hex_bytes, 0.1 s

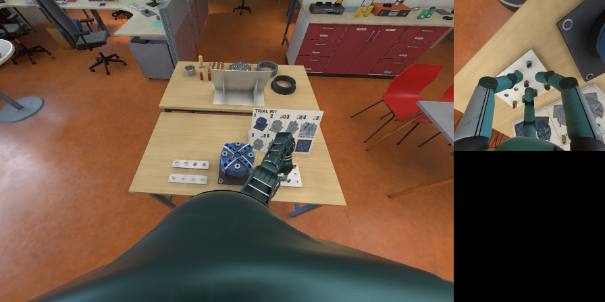R 278 782 336, 0 100 0, -32 0 95, 26, tips 0 -22 153, 18 10 153, -18 10 152. Camera 908, 0 85 53, 100 0 0

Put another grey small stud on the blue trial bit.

7FF80086B800800800D30800800800800800800800800800
